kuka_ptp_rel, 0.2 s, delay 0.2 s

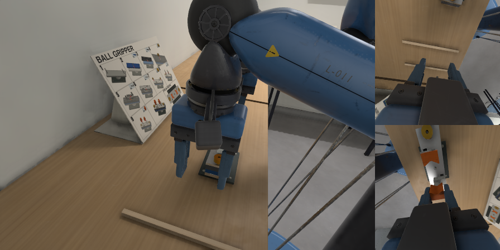R joints -31 -12 116 0 -104 -59, 318 -73 155, 0 0 -100, 100 -1 0, 33. L joints -2 -16 124 0 -108 -89, 332 208 182, 0 0 -100, -100 2 0, 58. Torso joints 838. Base. Camera 292 459 426, 23 -82 -52, -95 -30 6

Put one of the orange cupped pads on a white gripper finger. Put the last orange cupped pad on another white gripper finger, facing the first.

R: PTP_REL {A1 0.15, A2 -0.18, A3 -0.71, A4 0.00, A5 0.89, A6 -0.16}
R: GRIP(0.0)
